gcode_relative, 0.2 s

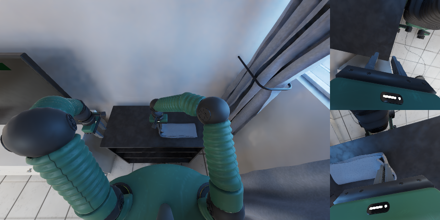R 467 38 861, 0 -4 -100, 0 100 -4, 5. L 394 394 942, 0 0 -100, -100 -2 0, 44. Base. Head 0 54. Camera 107 4 1585, 58 0 -81, 0 -100 0

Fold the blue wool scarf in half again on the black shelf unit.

T1 G91 G1 X0.4 Y-25.9 Z29.5 A6.6 B0.3 C-0.4 S0.0
